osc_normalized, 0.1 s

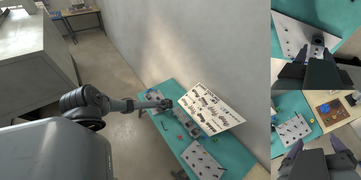R 531 -295 1105, 61 -12 -79, -4 -99 11, 94. L 505 389 913, -10 33 -94, -95 -30 0, 56. Base. Head 76 56. Camera 177 69 1800, 14 55 -83, 97 -24 0

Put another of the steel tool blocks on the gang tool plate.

[0.000, 0.000, 0.000, 0.000, 0.000, 0.000, -1.00, 0.004, 0.000, -0.005, 0.000, 0.000, 0.000, -0.19, 0.000, 0.000, 0.000, 0.000, 0.000]
